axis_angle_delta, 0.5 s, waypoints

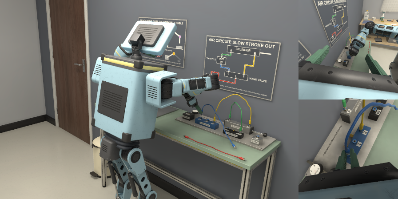R 514 -174 104, 40 -48 -78, -78 -63 0, 12. L 390 159 499, 34 -88 -32, -93 -26 -26, 110. Base. Camera -1138 -1263 812, 68 66 -31, 70 -71 2

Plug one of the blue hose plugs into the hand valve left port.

right position: 0.1 0.1 -0.3; rotation: -0.80 -0.54 0.26 1.1; gripper: 0.0
left position: 0.0 0.0 0.0; rotation: 0.34 -0.94 0.07 0.9
base: -0.1 0.0 0.0
